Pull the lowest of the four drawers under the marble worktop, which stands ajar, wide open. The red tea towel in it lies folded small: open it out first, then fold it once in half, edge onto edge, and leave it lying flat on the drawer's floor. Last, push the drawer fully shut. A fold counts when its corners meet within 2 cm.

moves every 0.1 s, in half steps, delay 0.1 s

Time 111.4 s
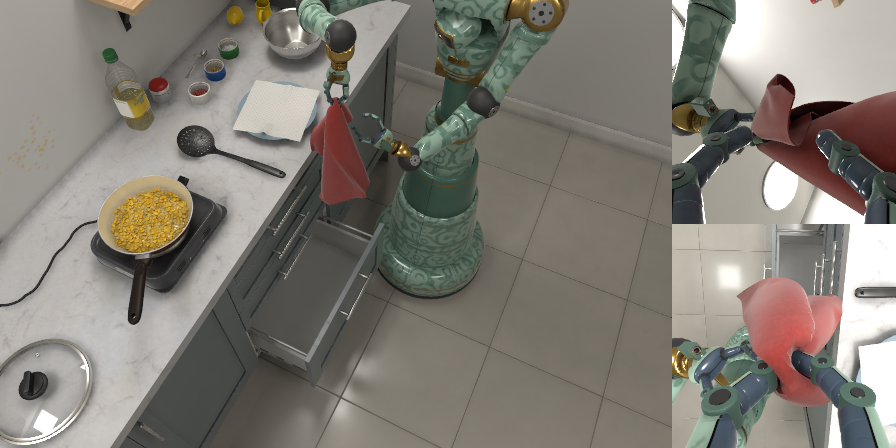C557 R487741490491598481408499538000t500497598i500507598e474721554 L502764496424440524436571471032t500522597i500479597e586773520

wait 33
L494490503t500498500i500502500
L485480508t500492498i500510498e486490493
L478476511t500496500i500503500e486488488
L478476511t500492498i500511497e485488490
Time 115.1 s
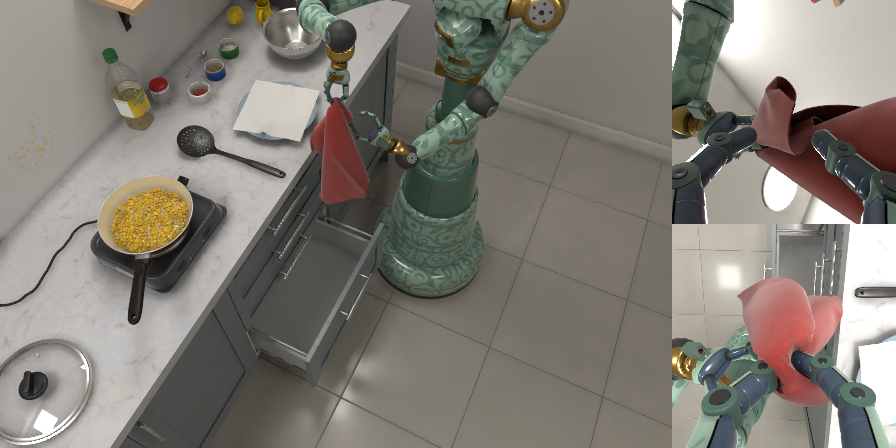C557 R487741490491598481408499538000t500497598i500507598e474721554 L498761497424440524436571471022t500517596i500484596e584772519

L482480509t500501501i500498501e484490492
L486484509e488492493
L494490506
hold
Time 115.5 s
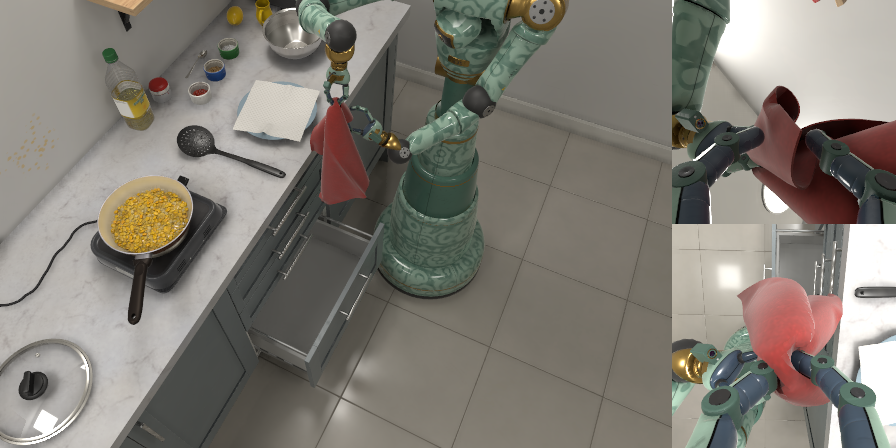C557 R487741490491598481408499538000t500497598i500507598e474721554 L494758498424440524436571471023t500517597i500483597e582771518

hold
Lt500494500i500505500
hold
Lt500494500i500505500
Lt500494500i500505500
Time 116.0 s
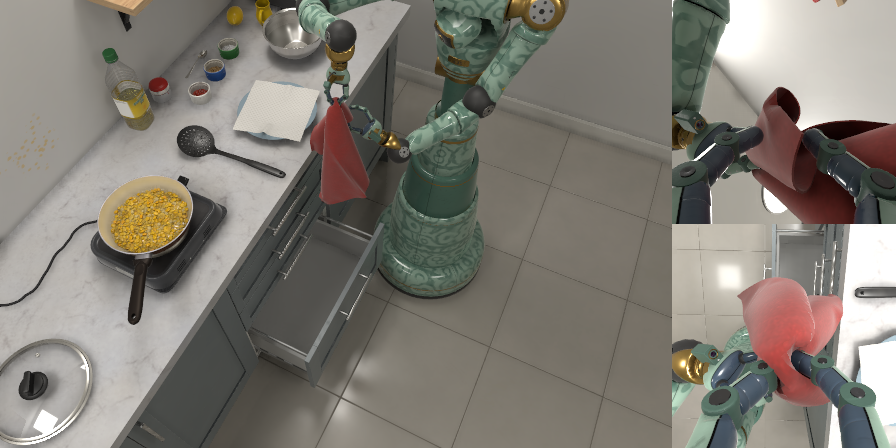C557 R487741490491598481408499538000t500497598i500507598e474721554 L495758498424440524436571471016t500513597i500486597e582771518

Lt500494500i500505500
Lt500494500i500505500
Lt500494500i500506500
Lt500494500i500506500
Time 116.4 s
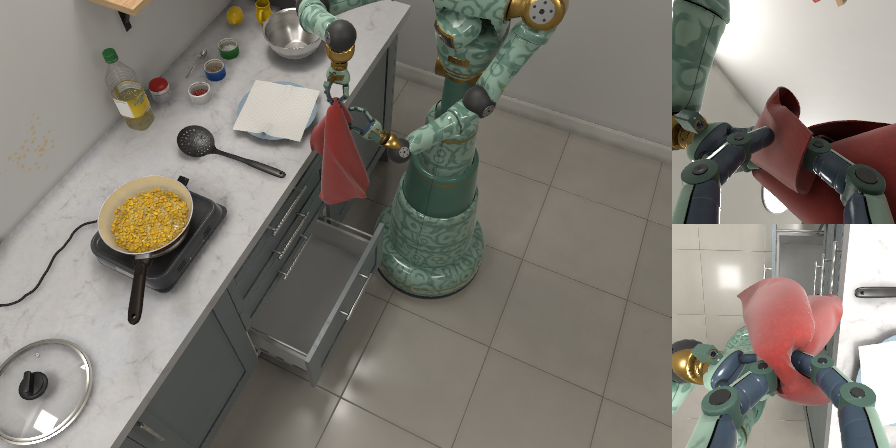C557 R487741490491598481408499538000t500497598i500507598e474721554 L495758498424440524436571471004t500506597i500491597e582771518

Lt500494500i500506500
Lt500494499i500507499
Li500508499
Li500509498
Lt500491496i500512495
Lt500483490i500523486
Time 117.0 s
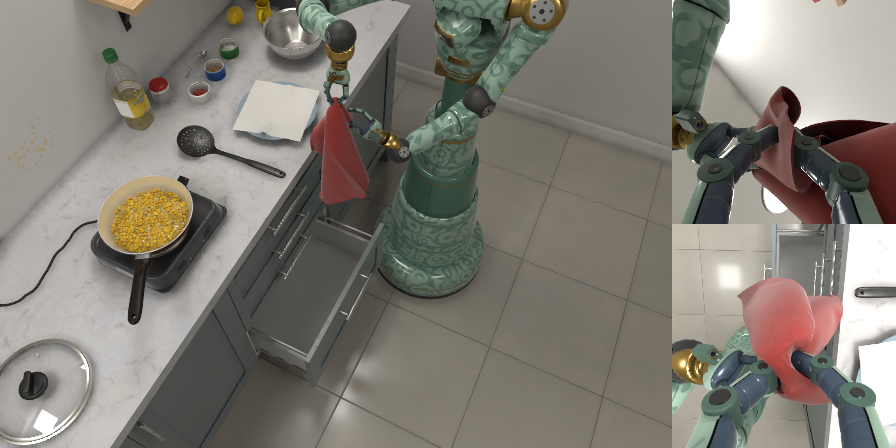C557 R487741490491598481408499538000t500497598i500507598e474721554 L495758498424440524436571471000t500503598i500494599e582771518

Lt500477485i500530477
Lt500477484i500531476
hold
hold
hold
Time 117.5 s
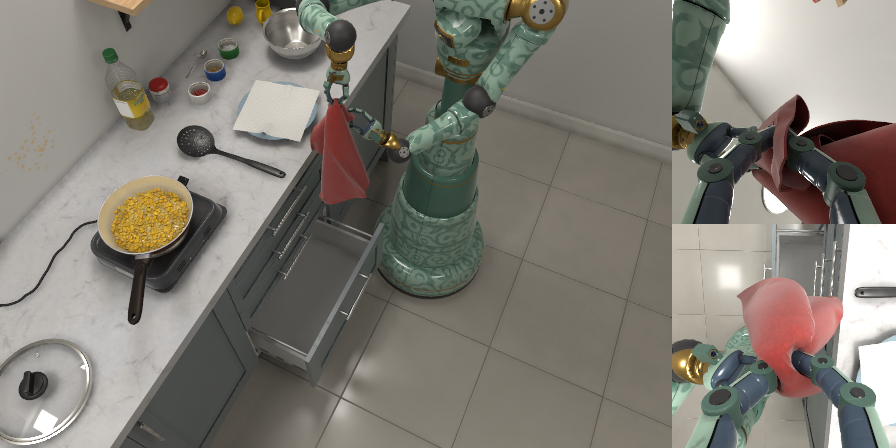C557 R487741490491598481408499538000t500497598i500507598e474721554 L495758498423440524436571471000t500500597i500495598e582771518

hold
hold
hold
hold
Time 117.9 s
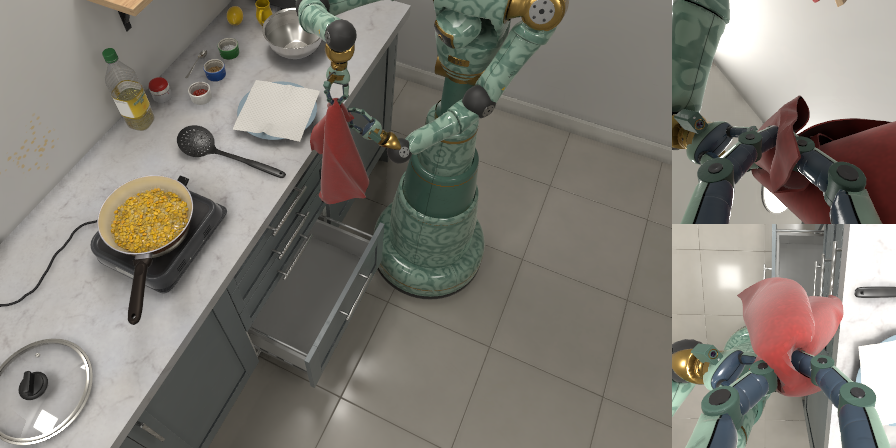C557 R487741490491598481408499538000t500497598i500507598e474721554 L495758498424440524436571471000t500500597i500495598e582771518

hold
hold
hold
Li500529478
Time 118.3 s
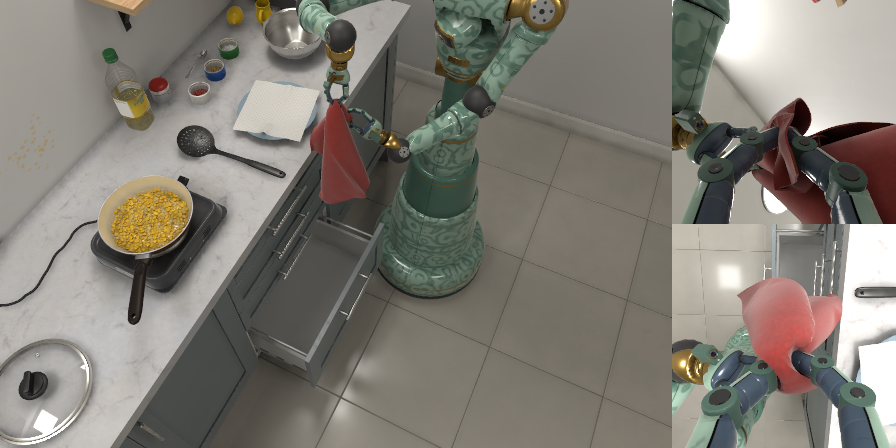C557 R487741490491598481408499538000t500497598i500507598e474721554 L494758498423440524436571471000t500500597i500494598e582771518

Li500531476
Lt500480486i500531477
Li500531476
hold
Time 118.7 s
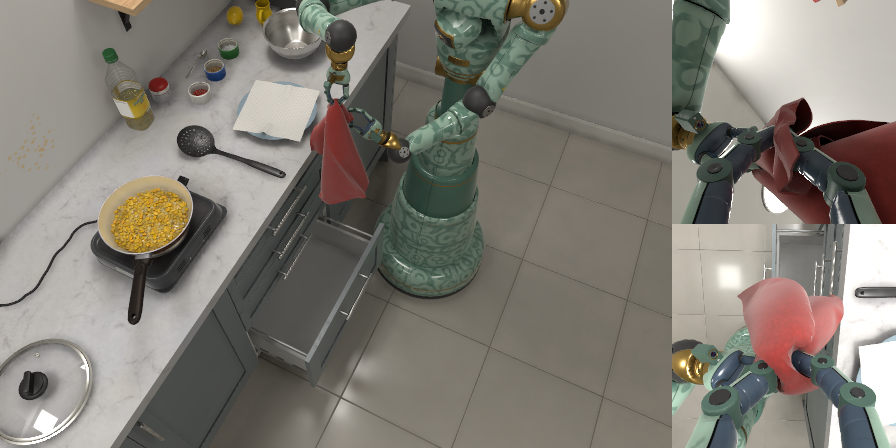C557 R487741490491598481408499538000t500497598i500507598e474721554 L495758498423440524436571471000t500499597i500494599e582771518

hold
hold
hold
hold
hold
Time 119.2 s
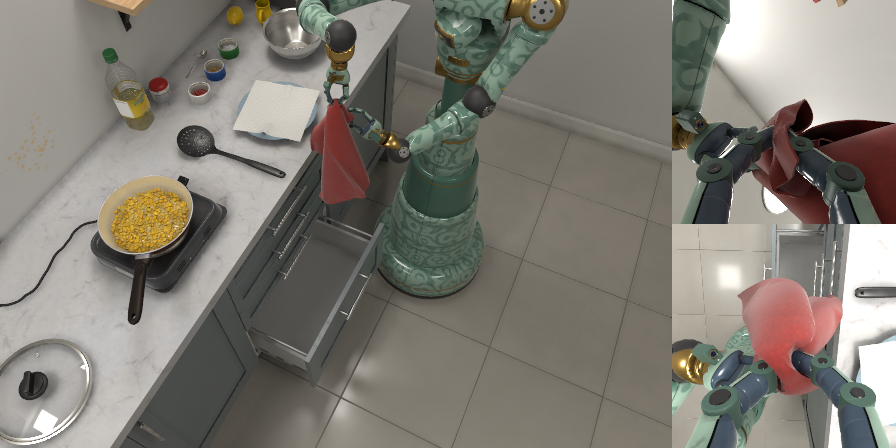C557 R487741490491598481408499538000t500497598i500507598e474721554 L495758498424440524435571471000t500499597i500493599e582770518

L504498500
hold
hold
hold
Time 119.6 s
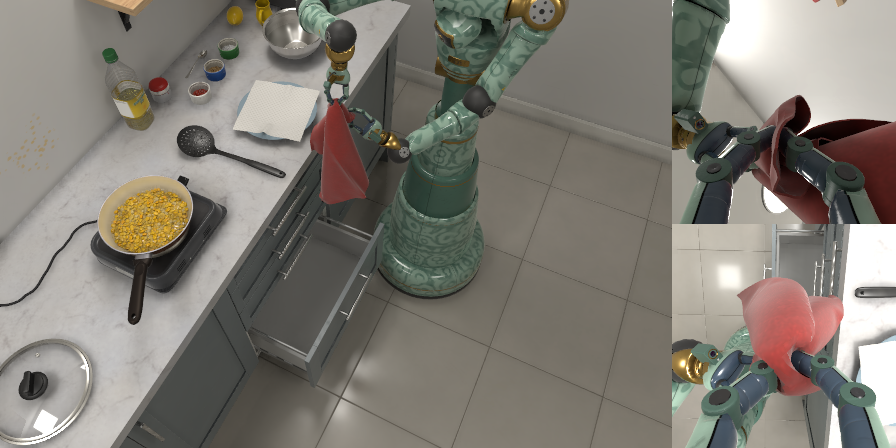C557 R487741490491598481407499538000t500497598i500507598e474721554 L495758498424440524436571471000t500499597i500494598e582771518

hold
hold
hold
hold
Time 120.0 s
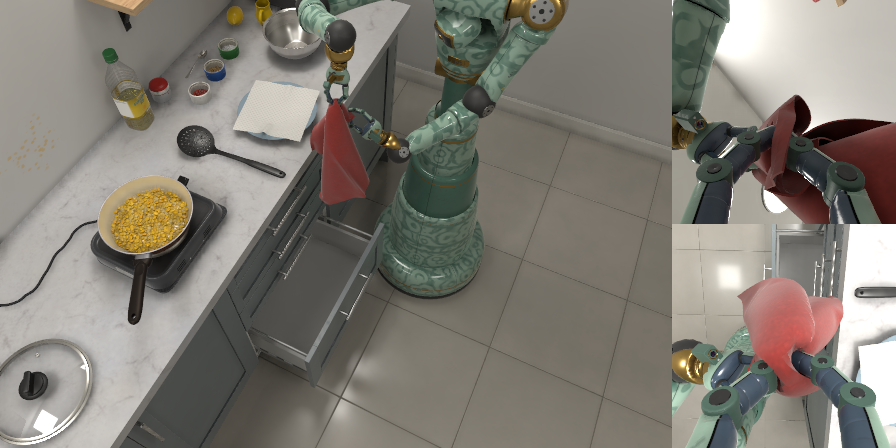C557 R487741490491598481408499538000t500497598i500507598e474721554 L495758498424440524436571471000t500503598i500495597e582771518

Lt500476483i500528479
hold
hold
hold
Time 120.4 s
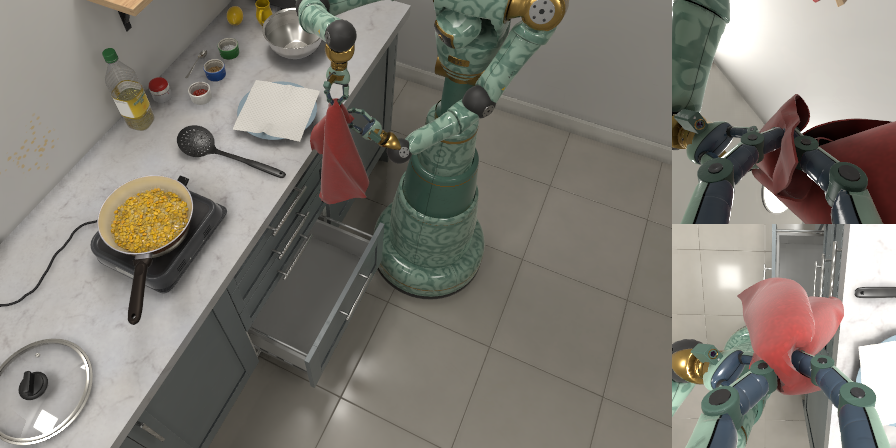C557 R487741490491598481408499538000t500497598i500507598e474721554 L494758498424440524436571471000t500503598i500497597e582770518

hold
R502498501
R497504501i500468475 L503494499505506496500
R494510499t500525482i500468476 L504490497510514489500
R486518497 L505484496513520484500
